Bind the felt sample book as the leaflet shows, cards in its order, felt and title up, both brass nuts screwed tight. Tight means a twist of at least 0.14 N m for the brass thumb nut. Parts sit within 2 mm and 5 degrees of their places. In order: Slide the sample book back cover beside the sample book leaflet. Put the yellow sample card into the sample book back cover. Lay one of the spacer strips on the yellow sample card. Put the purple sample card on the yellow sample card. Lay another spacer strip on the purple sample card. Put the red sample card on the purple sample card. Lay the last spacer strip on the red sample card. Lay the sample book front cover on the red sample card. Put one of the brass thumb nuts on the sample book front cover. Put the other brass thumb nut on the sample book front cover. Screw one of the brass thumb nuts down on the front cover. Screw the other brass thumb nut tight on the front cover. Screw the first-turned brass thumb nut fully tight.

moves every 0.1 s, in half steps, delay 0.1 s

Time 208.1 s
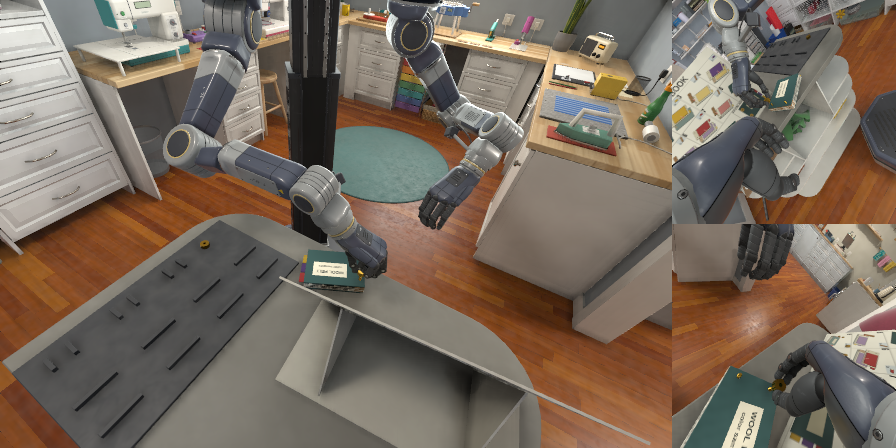C543 R526636354500600500598500481013t514531625i524559626m506559625r490543556l478542551e433591394 L572626392500600500583500555041t515481624i521425625m504426625r488425621l472424609e602596477

R498504500
hold
hold
R498498502
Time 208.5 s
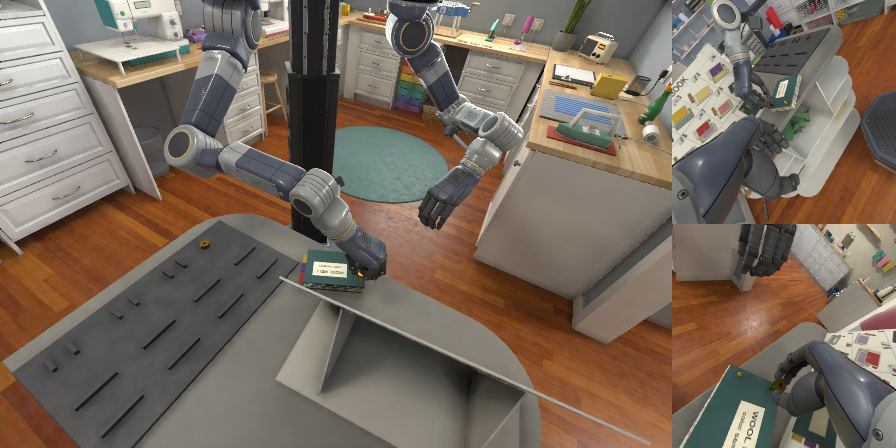C543 R526637354500600500598500481013t514531625i524559626m506559625r490543556l478542551e433591395 L572626392500600500583500555041t515481624i521425625m504426625r488425621l472424609e602596477

hold
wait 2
R497502504
R497508506
R497508504
